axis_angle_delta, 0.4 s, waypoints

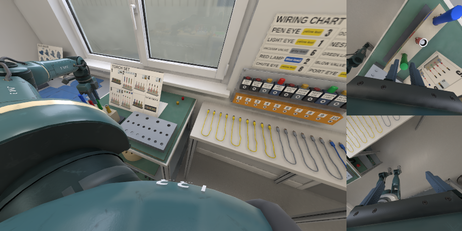R 380 -336 499, 0 0 -100, 0 -100 0, 110. L 253 751 172, -1 0 -100, 74 67 -1, 29. Base. Head 38 44. Camera 94 50 582, 57 44 -70, 61 -79 0

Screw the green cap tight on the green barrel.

left position: 0.0 0.0 0.0; rotation: 0.01 0.00 1.00 47.0
base: 0.0 0.0 0.0
head: -0.1 0.0
